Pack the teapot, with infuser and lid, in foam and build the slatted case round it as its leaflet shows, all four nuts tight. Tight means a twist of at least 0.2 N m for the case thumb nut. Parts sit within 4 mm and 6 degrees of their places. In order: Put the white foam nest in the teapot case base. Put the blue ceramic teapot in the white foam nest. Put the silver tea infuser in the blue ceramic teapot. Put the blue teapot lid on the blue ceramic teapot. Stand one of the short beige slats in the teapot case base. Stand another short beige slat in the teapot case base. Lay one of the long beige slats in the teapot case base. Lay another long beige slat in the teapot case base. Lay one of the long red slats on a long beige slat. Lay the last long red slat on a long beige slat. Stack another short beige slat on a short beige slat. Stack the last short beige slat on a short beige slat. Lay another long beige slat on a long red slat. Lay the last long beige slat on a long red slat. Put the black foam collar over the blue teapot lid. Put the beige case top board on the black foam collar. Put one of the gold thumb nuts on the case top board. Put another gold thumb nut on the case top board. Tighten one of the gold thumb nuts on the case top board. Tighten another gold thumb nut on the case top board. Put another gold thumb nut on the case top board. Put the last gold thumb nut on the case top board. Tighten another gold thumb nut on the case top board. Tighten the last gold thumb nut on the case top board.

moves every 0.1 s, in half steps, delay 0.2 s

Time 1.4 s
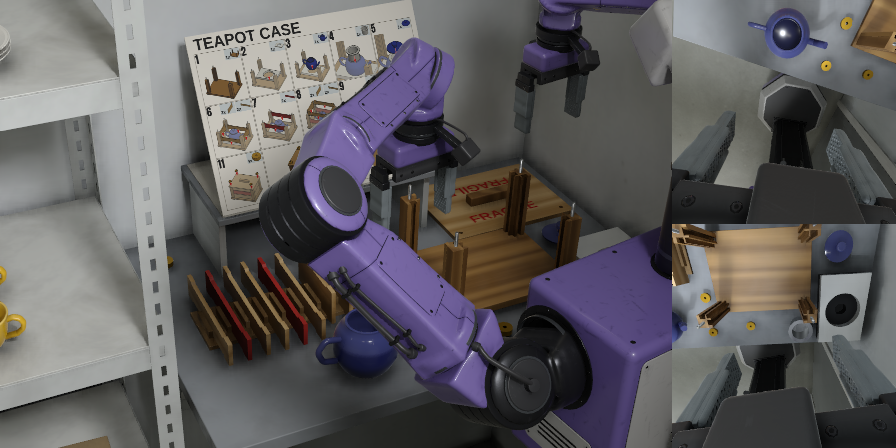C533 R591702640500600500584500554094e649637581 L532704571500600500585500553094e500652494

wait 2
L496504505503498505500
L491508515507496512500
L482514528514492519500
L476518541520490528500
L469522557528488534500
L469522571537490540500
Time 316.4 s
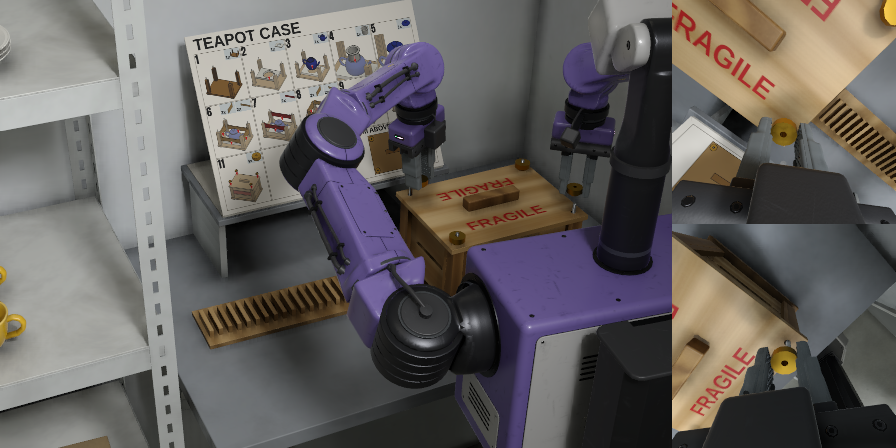C533 R607736642499600500596501473026e649643581 L542736650509599512440516422026e502678567

hold
hold
R500506493 L487500510492500503500
R499512484 L477500517485500507500
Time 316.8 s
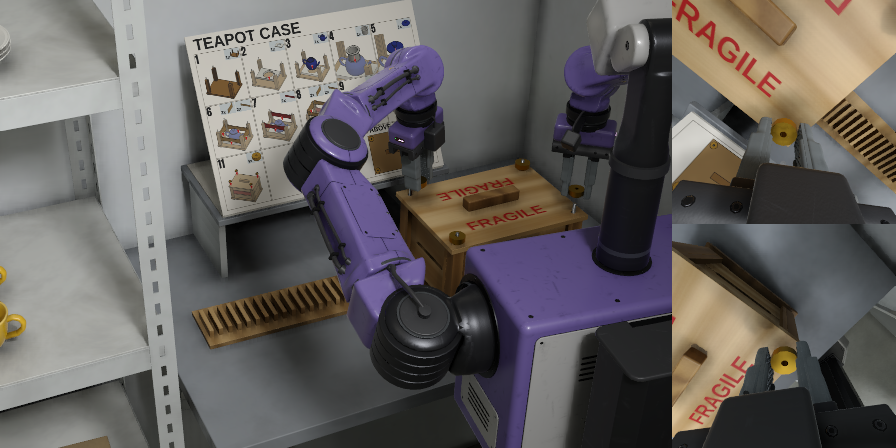C533 R607737642500600501596500472026e649643581 L542736651509599513441516421026e503678567

R498512482 L476500515
R499510487 L485502510490500504500
R499508494 L495504503
R500508496 L497506499
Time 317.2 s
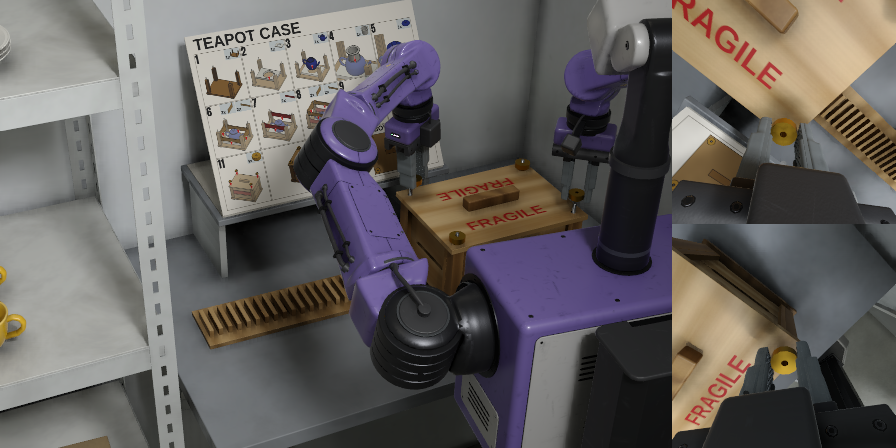C533 R607738640500600501596500472026e649642580 L539736653507600507440510420026e508680570

R499510498 L499508498
R499514498 L499510498
L500510500
hold
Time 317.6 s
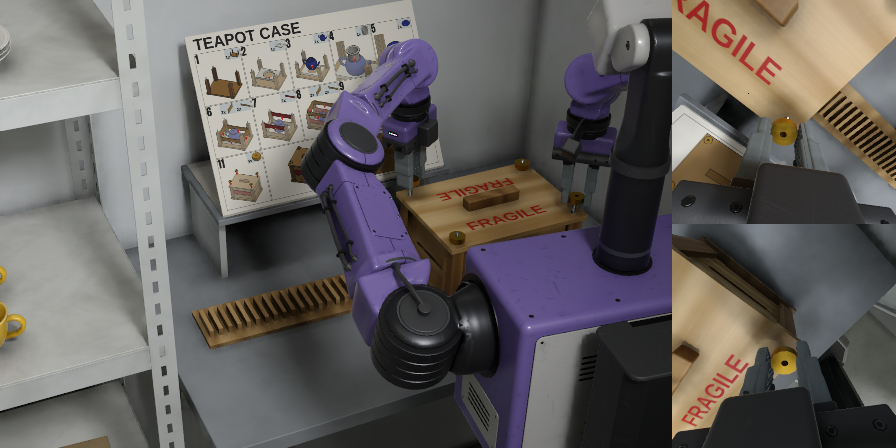C533 R607739640500600501596501472026e648642580 L538737653507600506440509420026e508681570

R499514498
hold
hold
hold
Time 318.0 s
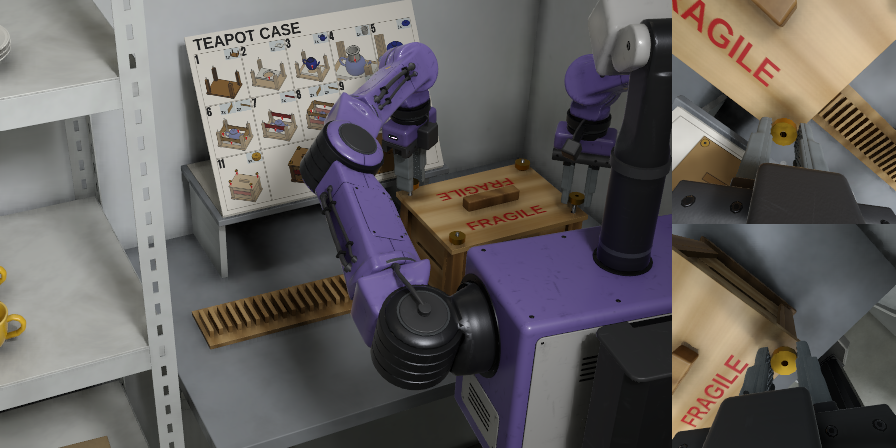C533 R607739640500600501596501472026e648643580 L538738653507600506440509420026e508681570

R498506497
R497500495
R496502493
R496504493
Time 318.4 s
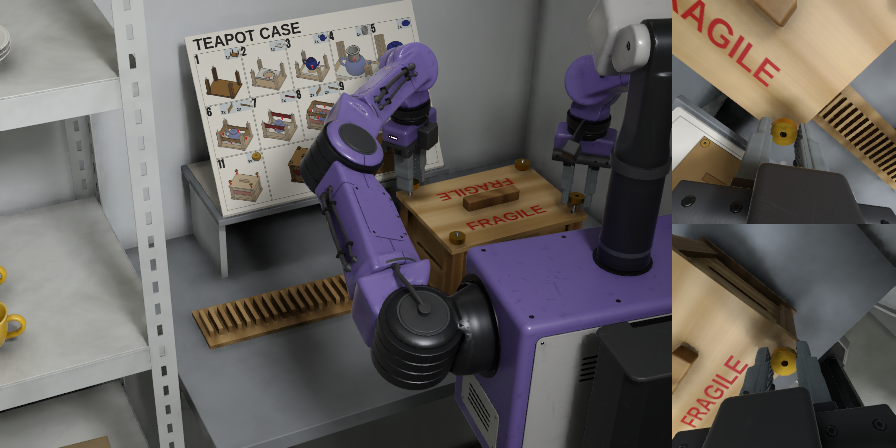C533 R607739640500600501596501472026e648643580 L538738653507600506440509420026e508681570

R498506497
R498504501
R499504498
R498502497
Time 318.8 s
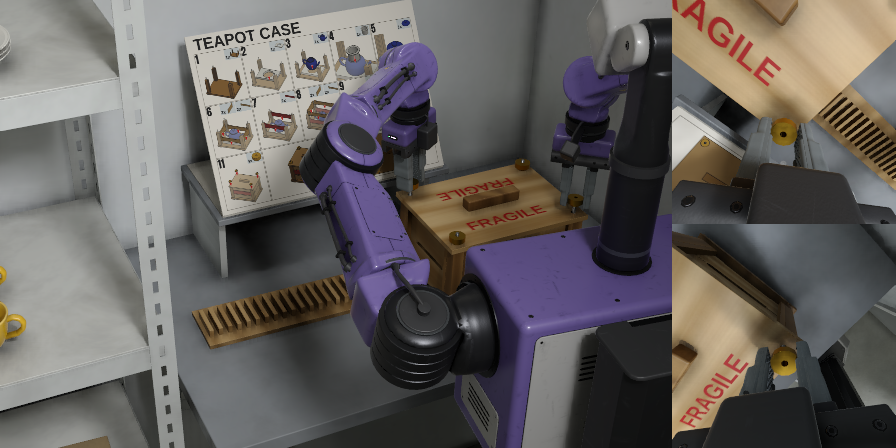C533 R606740639500600501596500472026e648643580 L538738653507600506440509420026e508681570

R501500497
R502500499
R502504499
R499506498
R499506498
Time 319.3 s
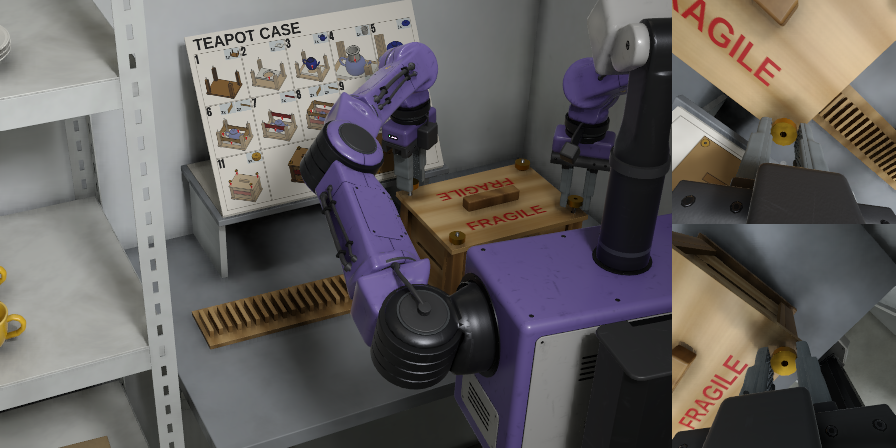C533 R606740639500600501596500472026e648643580 L538738653507600506440509420026e508681570

hold
R499502498
hold
hold
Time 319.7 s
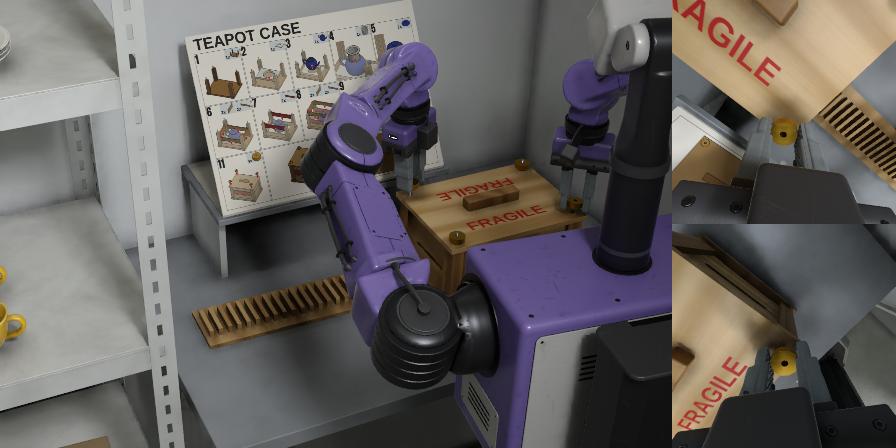C533 R606741639500600501596500472026e648643581 L538738653507600506440509420026e508681570

R501504497 L500504500499500503500
R501508497 L500510500496500505500
R501510497 L500512500493500507500
R501510497 L500512500492500510500
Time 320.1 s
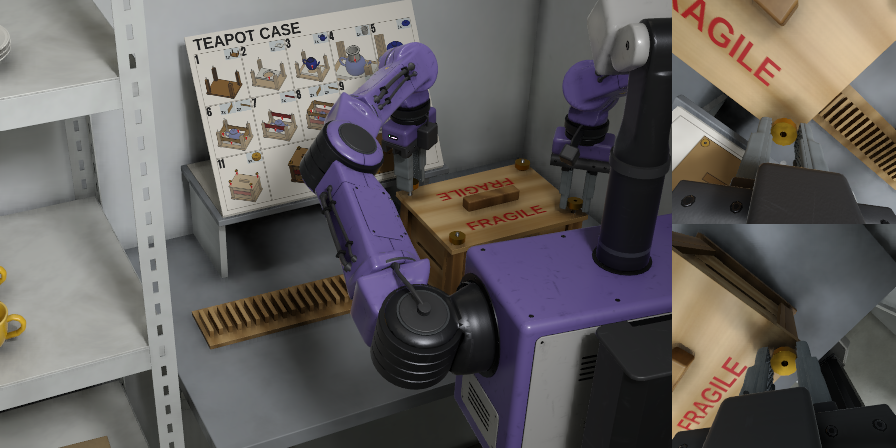C533 R606741639500600501596500472026e648643581 L538739653506600506440508420026e508682570

R501508497 L502510499494500509500
R501506497498506501500 L502508499494506509500
R501504497498536501500 L502506499496540505500
R499502498498572501500e469494489 L500502500498580504500e504522507
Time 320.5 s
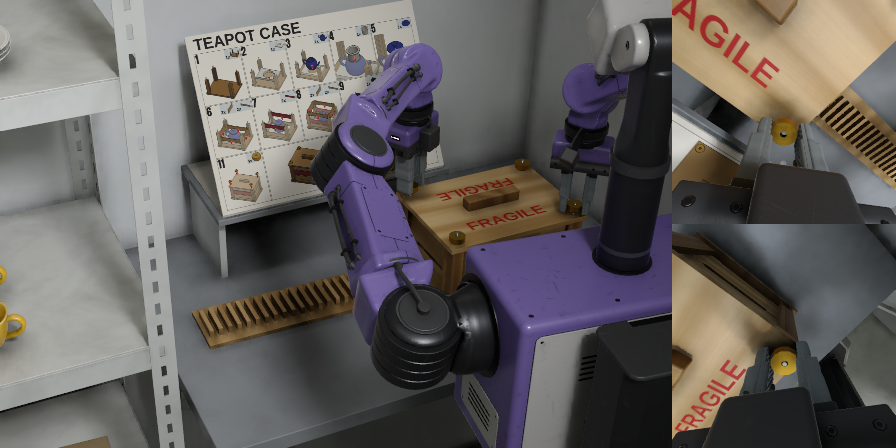C533 R606743639500600501596501472026e647643581 L538740653502600502440503420026e513683572

R499502498498602501500 L500502500498614501500
R500502500500618500500 L500502500500630500500
R500502500500622500500 L498500501500634500500
R500502500500624500500 L498500501500636500500
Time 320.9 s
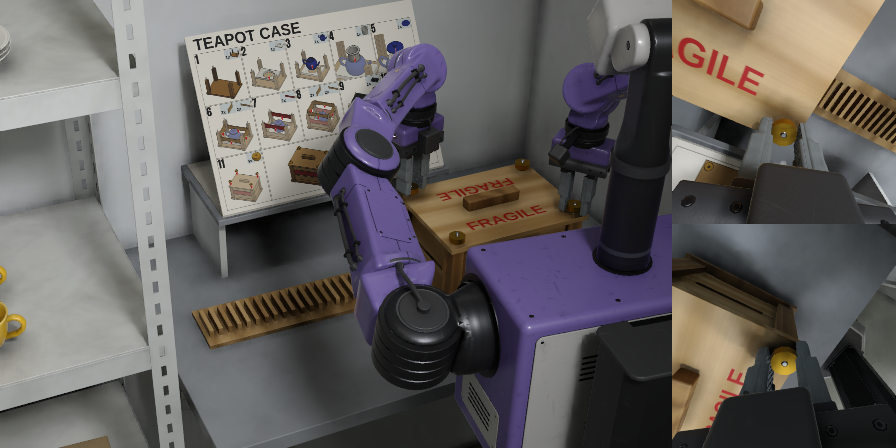C533 R606743639499600500580501440026e642642579 L538741653500600500414500449024e513686573

R500502500500624500500e440496476 L499500503500636500500
R500500500500620500500 L499500503500630500500
R500500500500588500500 L499500503500596500500e498518504
R500500500500552500500
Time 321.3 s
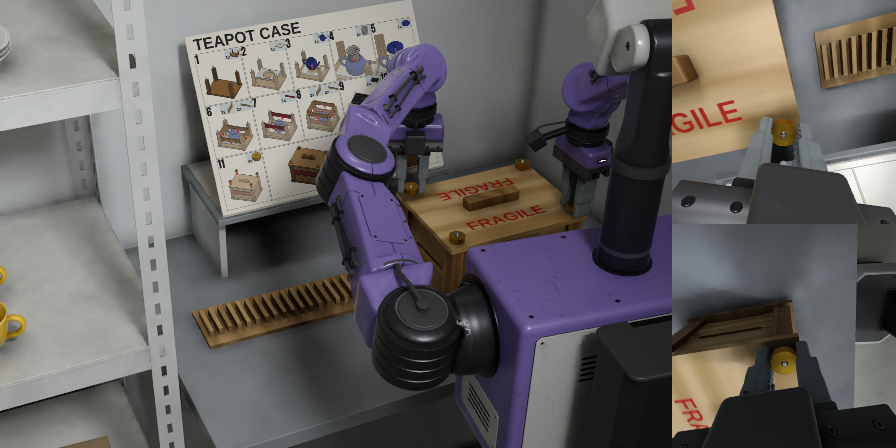C533 R606743639499600501527501404026e632641575 L538741653500600500402500519024e512688573

hold
hold
L499498503502502499500
hold
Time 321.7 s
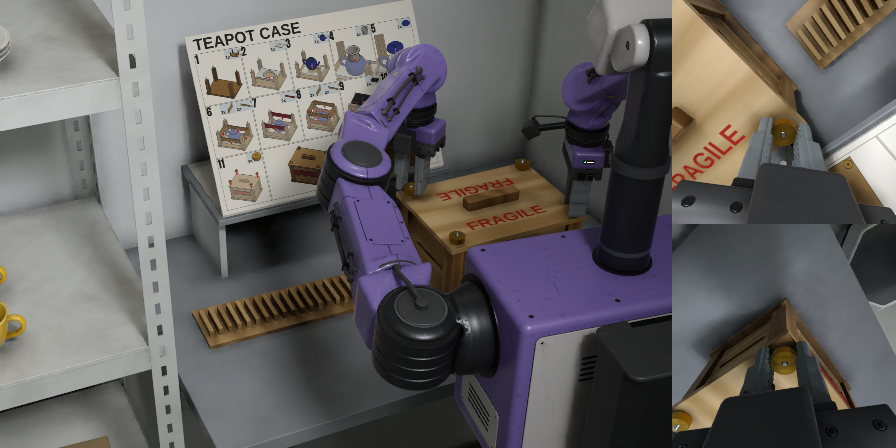C533 R605743639500600501497501400026e629641573 L538741653500600500413500550024e512690574

hold
hold
R500500500500458500514 L498500501500456500514
R500500500499414498508 L498500501500414500510
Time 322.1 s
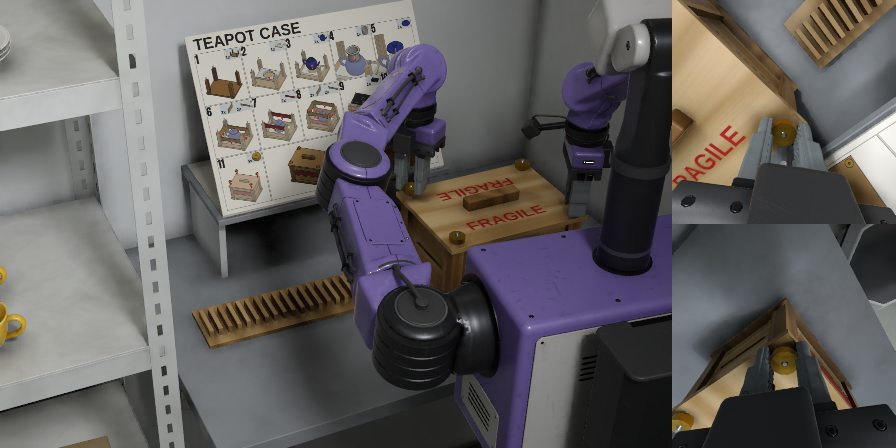C533 R605743639500600501496501400026e629641573 L538741653500600500414500551024e512690573

R500502500499378498500 L498502501500376500500
R500502500500362500500e568506530 L500504500500362500500e502484496
R500500500500358500500 L502502499502358499500
R500500500500358500500 L502504499500358500500
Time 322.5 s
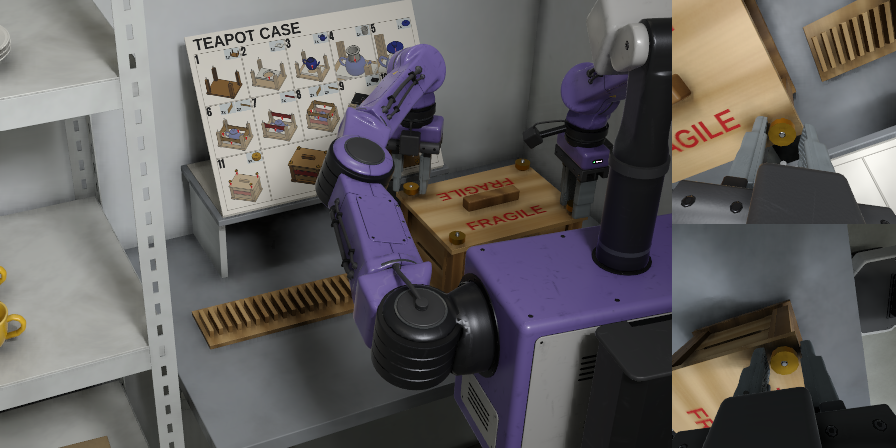C533 R606743639500600500546500411034e636641576 L538741653500600500400500502034e513688573

R500498500500358500500e575516533 L502502499500358500500
R500498500500358500500 L500502500500358500500
R500500500500356500500 L500502500500356500500e509484499
R500500500500364500500 L500502500500364500500
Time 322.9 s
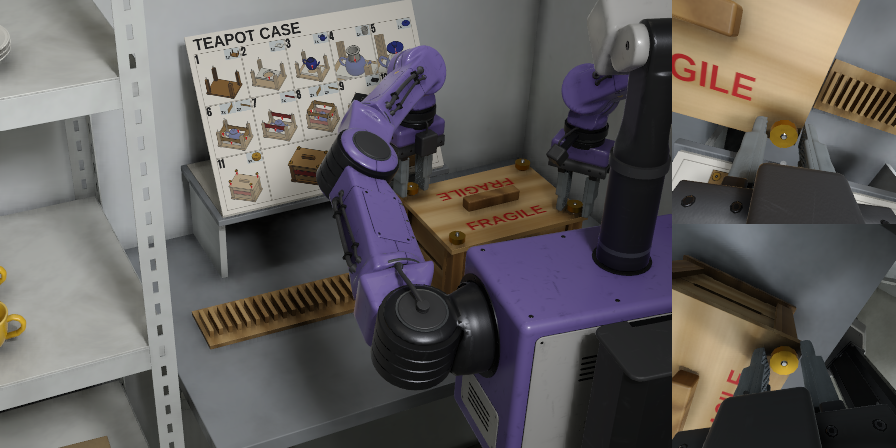C533 R606743639500600500595500468034e647643581 L538742653500600500427500432034e513685573

R500500500500400500500 L500502500500398500500
R500500500500448500467 L499500498500448500466
R500500500500518500500 L499500498500518500500
R499500498500578500500e466484483 L499500498500576500500
